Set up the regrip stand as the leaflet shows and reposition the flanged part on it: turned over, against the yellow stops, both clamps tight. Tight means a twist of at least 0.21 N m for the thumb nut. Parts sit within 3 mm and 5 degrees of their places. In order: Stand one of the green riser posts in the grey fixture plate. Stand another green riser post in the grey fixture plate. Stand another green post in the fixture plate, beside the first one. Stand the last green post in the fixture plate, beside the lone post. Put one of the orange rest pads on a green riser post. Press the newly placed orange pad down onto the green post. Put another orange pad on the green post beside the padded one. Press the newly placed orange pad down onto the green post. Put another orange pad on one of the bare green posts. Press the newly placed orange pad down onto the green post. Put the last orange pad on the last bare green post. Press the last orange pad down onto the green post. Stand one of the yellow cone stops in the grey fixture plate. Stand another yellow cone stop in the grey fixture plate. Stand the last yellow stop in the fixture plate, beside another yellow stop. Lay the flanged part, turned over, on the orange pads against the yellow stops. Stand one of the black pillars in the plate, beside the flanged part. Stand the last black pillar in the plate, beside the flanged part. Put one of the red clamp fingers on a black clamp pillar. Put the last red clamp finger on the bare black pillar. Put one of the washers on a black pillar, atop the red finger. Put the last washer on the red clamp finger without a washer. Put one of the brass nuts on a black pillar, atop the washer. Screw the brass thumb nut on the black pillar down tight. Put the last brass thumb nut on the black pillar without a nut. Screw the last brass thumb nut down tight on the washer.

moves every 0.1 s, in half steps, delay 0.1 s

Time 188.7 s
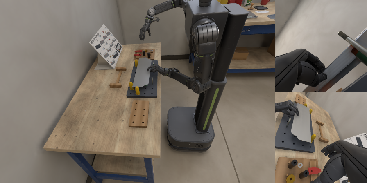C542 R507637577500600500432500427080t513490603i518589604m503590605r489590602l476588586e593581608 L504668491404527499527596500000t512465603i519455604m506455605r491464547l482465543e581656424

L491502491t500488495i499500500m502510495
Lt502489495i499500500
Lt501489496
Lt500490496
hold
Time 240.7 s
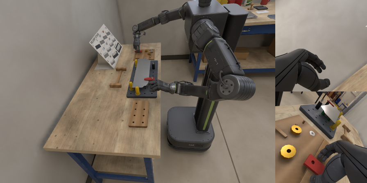C542 R486676593500600500488500401042t512512605i520567606m505567605r492534556l482533550e550605593 L502645413414550511550587494022t513478604i520443605m505443605r492466555l482467550e581600353

hold
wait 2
Rt500505500i500495500m500495500
hold
Ri500495500m500495500
Rt500504500i500494500m500495500
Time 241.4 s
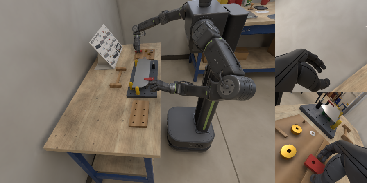C542 R486676593499600500488500401039t512513605i520565606m505564605r492534556l482533550e550605592 L503645413414550511550587494022t513478604i520443605m505443605r492466555l482467550e581600353

Rt500504500i500494500m500495500
Rt500505500i500493500m500495500
Rt500505500i500493500m500495500
Rt500502500i500492500m500499500
Rt500500499i500492499
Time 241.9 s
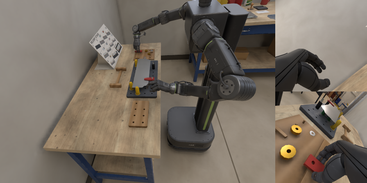C542 R486676592499600500488500401026t512519605i520558606m505557606r492534556l482533550e550605592 L503645413414550511550587494022t513478604i520443605m505443605r492466555l482467550e581600353

Rt500504499i499495499m500497499
Rt501513498i499494498m500494498r500500499l501500499
Rt502520495i498492497m500491497r500500497l501500498
R502488500t502521494i498490496m500491496
R505462495i498489496m500490496l500500498
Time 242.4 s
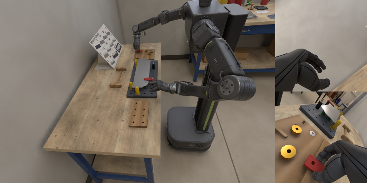C542 R486676593499600500488500401023t512520605i520556606m505556605r492534554l482533549e550605592 L503645413414550511550587494022t513478604i520443605m505443605r492466555l482467550e581600353

R510444473500502500500i499489497r500500498l500500498
R522440440r500500498e551462541
R532448407e555464539
R541456384r500500498l500500498
R545464371
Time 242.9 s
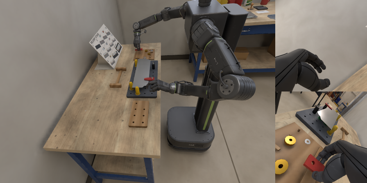C542 R488667585499600501487501401023t512520604i521555606m506556605r492534551l482533546e557600599 L503645414414550511550587494022t513478604i520443605m505443605r492466555l482467550e582600353

R546468365
R546468363t503520494r500501498l500501498
R548468363
R548468363e500492502
R548468365e490492499
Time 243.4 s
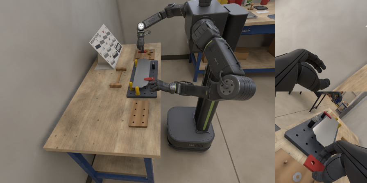C542 R497661559499600501487501401023t513520605i521555606m506556605r492534548l482534544e565596603 L502645413414550511550587494022t513478604i520443605m505443605r492466555l482467550e582600353

R546470365r499501499l500501499
R546470365
R546470363
R546468363
R542486380
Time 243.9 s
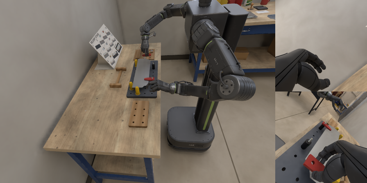C542 R506655531500600501487501401023t513520605i521555606m506556605r491535547l482535543e561596601 L502645413414550511550587494022t513478604i520443605m505443605r492466555l482467550e581600353

R532514407
R522530440
R512526469
hold
hold
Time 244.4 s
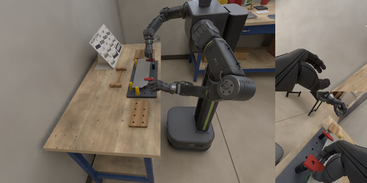C542 R511656513500600500487500401023t513520605i521555606m506556605r491535547l482535543e554600596 L502645413414550511550587494022t513478604i520443605m505443605r492466555l482467550e581600353

hold
hold
R504502499499500504500
R504504499501502506500
R504504499501502506500
hold
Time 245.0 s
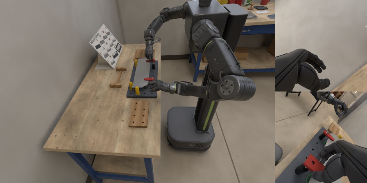C542 R512658512498600500487500401023t513520605i521555606m506556605r491535547l482535543e554601596 L502645413414550511550587494022t513478604i520443605m505443605r492466555l482467550e581600353

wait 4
R502500502
hold
hold
hold
R502500502
R502502502
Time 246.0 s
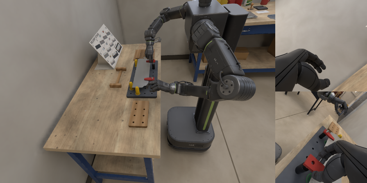C542 R512659513497600500486500401023t513520605i521555606m506556605r491535547l482535543e554601597 L502645413414550511550587494022t513478604i520443605m505443605r492466555l482467550e581600353

R502504500
R502506500
R502508500
R502512500e496498498
R502520500
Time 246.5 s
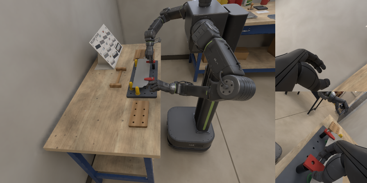C542 R512660513497600500486500401023t513520605i521555606m506556605r491535547l482535543e554602596 L502645413414550511550587494022t513478604i520443605m505443605r492466555l482467550e581600353

R502526500
R502526500
R502520500
R502512502
hold
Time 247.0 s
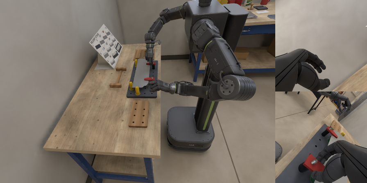C542 R512664513497600500486500401023t513520605i521555606m506556605r491535547l482535543e554603596 L502645413414550511550587494022t513478604i520443605m505443605r492466555l482467550e582600353

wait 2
R502504500t502515496i499492498m499492497r500501500
Rt501505499i500497499m500497499
Rt500499500i500501500m500501500r500499500
Rt500499500i500502500m500502500r500499500
Rt500499500i500502500m500503500
Rt500499500i500503500m500503501
Rt500495500i500507500m500507501r500500501l500500501
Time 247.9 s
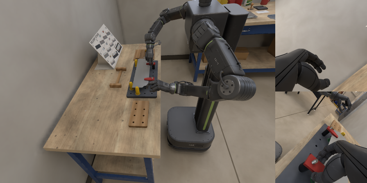C542 R512665513496600500486500401026t513518605i521557606m506557604r491535547l482535542e554603595 L502645413414550511550587494022t513478604i520443605m505443605r492466555l482467550e582600353

Rt500492500i499509500m500512501r500498502l501498502
Rt500495500m500514501r500499505l500499503
Rm499513501l501498505
Rm499510501
Rr500500502l500500503
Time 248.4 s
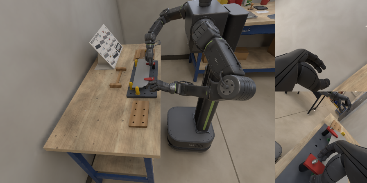C542 R512665513496600500486500401043t513511605i520567606m505568604r491534552l482533547e554603596 L502645413414550511550587494022t513478604i520443605m505443605r492466555l482467550e581600353

Rt500501500r500500502l500500501
Rm500503502l500500502
R504498501r500500502
R504484501m501502502
R504468501m501501502
R502454500m501498500
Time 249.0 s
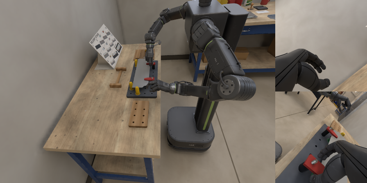C542 R512664513496600500486500401044t513512605i520567606m505572606r491534555l482533550e554603596 L502645413414550511550587494022t513478604i520443605m505443605r492466555l482467550e582600353

R502452500m500496499
R502464500m500496499
hold
hold
hold
